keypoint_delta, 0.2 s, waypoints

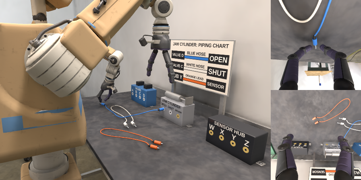R 90 136 740, 0 100 0, -48 0 88, 126, tips 0 -74 146, 0 74 147. L -204 386 1236, -31 90 29, -68 0 -73, 21, tips 0 20 146, 0 -18 147. Base. Camera 426, 0 25 97, 100 -1 0

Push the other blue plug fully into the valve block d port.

R500500500500501499500500499 L503506500495500497501500504t500501500i500499500 B501500500
